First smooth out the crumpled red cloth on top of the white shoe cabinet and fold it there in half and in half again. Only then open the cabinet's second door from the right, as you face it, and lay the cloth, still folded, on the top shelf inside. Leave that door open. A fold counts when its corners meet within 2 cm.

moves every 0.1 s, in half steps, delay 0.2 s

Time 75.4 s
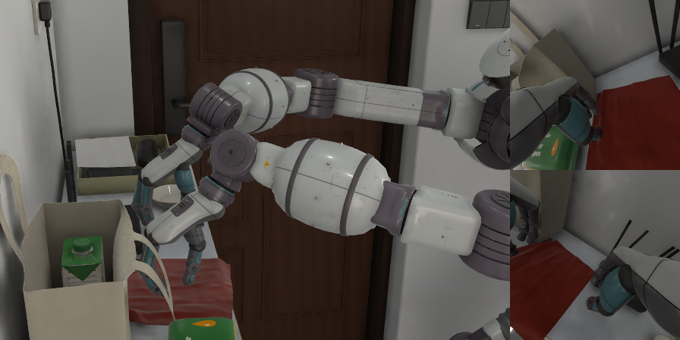C522 R457661581503600491404500472030t521533653i530583654m506583655e539624694 L466663527500600500591500541029t521467653i530417654m506417654e597625500

R506516469509504502500 L497508488502544501500e513514487
R506516469509506502500 L497510488502544501500e506510492
R508514471507506501500 L496506489502542501500
R506510476506504502500 L496506492500536500500
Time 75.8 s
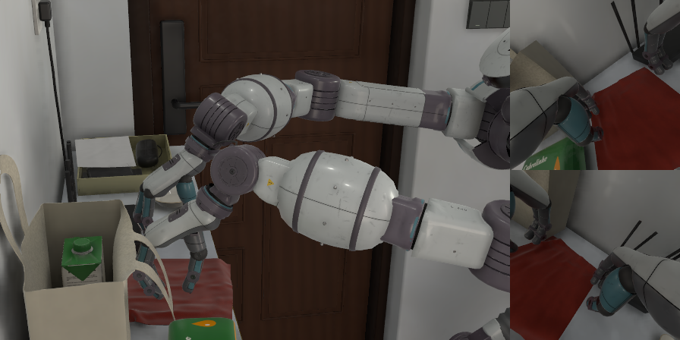C522 R459664575501600496403501475030t521533653i530583654m506583655e539623686 L465665525500600500600500508030t521467653i530417654m506417654e600628496

R502508484503504502500 L496506495500526500500
R502504491502502501500 L498504499501514498500
L500500500
hold
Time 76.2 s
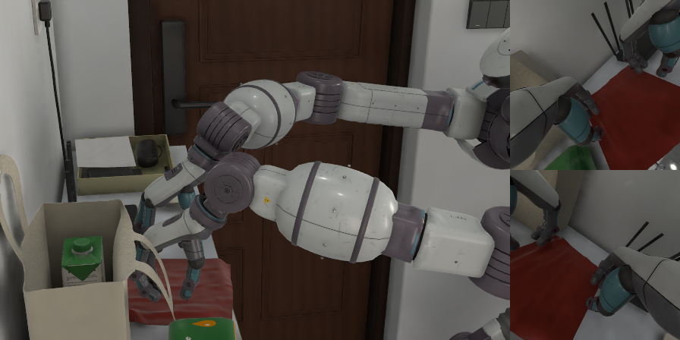C522 R460666571500600500402500479030t521533653i530583654m506583655e540623679 L465666523500600500599500485030t521467653i530417654m506417654e599631497

hold
hold
R482504497
R461508492
